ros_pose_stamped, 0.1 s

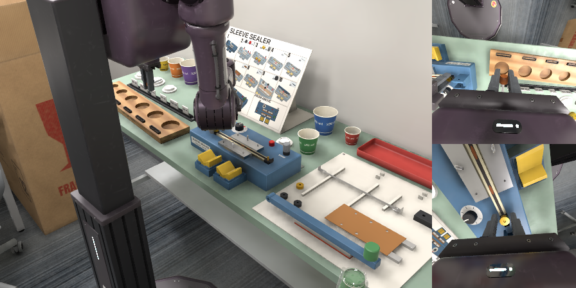R 338 69 80, -1 0 -100, -94 35 0, 29. L 248 295 190, 0 0 -100, 5 100 0, 17. Base. Camera -479 -870 779, 56 65 -52, 73 -68 -6
right_pose: {position: {x: 0.3377, y: 0.0686, z: 0.0798}, orientation: {x: 0.571, y: -0.821, z: -0.001, w: 0.003}}
right_gripper: {position: 0.0287}
left_pose: {position: {x: 0.2480, y: 0.2951, z: 0.1904}, orientation: {x: -0.027, y: -1.000, z: 0.002, w: 0.002}}
left_gripper: {position: 0.0167}
base: {forward: 0.0000, left: 0.0000, turn_left: 0.000}

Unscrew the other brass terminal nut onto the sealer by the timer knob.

right_pose: {position: {x: 0.3358, y: 0.0703, z: 0.0801}, orientation: {x: 0.428, y: -0.904, z: 0.003, w: -0.001}}
left_pose: {position: {x: 0.2482, y: 0.2950, z: 0.1904}, orientation: {x: -0.027, y: -1.000, z: 0.002, w: 0.002}}
left_gripper: {position: 0.0000}
